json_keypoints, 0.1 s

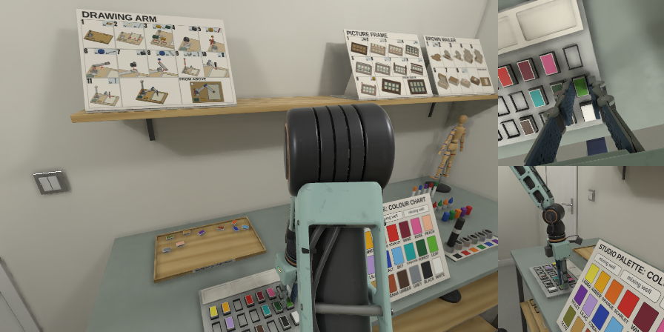R 402 -159 41, 11 -1 -99, 0 -100 1, 24. Base. Camera 8 105 666, 87 -30 -39, -33 -95 0
{"arm": {"points": [388.8, -157.7, 160.7, 401.8, -136.8, 41.2, 401.7, -180.9, 41.6]}, "base": [0.0, 0.0, 0.000]}

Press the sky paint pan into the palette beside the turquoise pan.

{"arm": {"points": [388.9, -157.5, 165.7, 401.8, -132.4, 46.1, 401.7, -185.3, 46.7]}}
